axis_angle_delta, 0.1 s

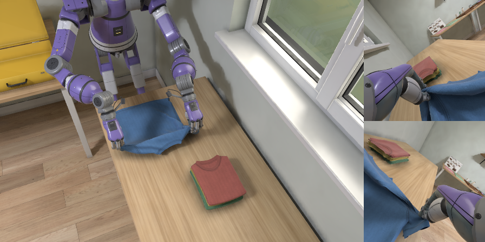R 665 -186 881, 6 0 -100, 100 1 6, 0, tips 13 49 122, 22 47 124, 3 54 128, -13 47 121. L 726 145 908, 20 0 -98, -98 -1 -20, 0, tips 17 -39 125, 21 -52 126, 7 -50 125, -12 -47 122. Base. Camera 1476 -272 2013, -57 27 -77, 39 92 3

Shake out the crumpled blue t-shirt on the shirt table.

right position: 0.4 0.0 -0.2; thumb: 0.7 3.1 -1.9; index: -0.3 -1.9 -1.0; middle: 0.2 -1.6 -0.9; ring: 0.0 0.0 0.0
left position: 0.5 0.1 -0.4; rotation: -0.52 -0.17 -0.84 0.1; thumb: 0.3 -4.0 -2.2; index: -0.2 2.6 -1.3; middle: -0.2 1.0 -0.6
base: 0.0 0.0 0.0
